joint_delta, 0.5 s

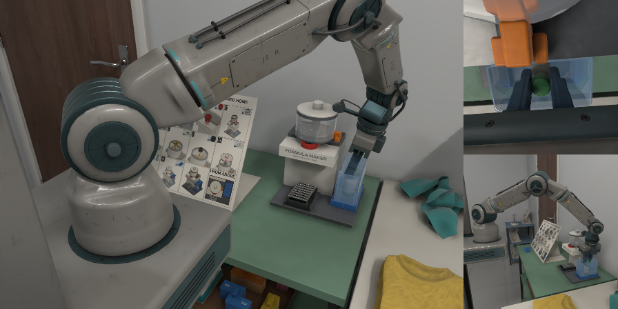R joints 42 62 24 76 -13 51 -111, 606 -251 101, 1 21 -98, 100 0 1, 20. Torso joints 614. Base. Camera -263 -343 582, 79 40 -47, 45 -89 0

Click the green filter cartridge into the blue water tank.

R499506499497499497500492
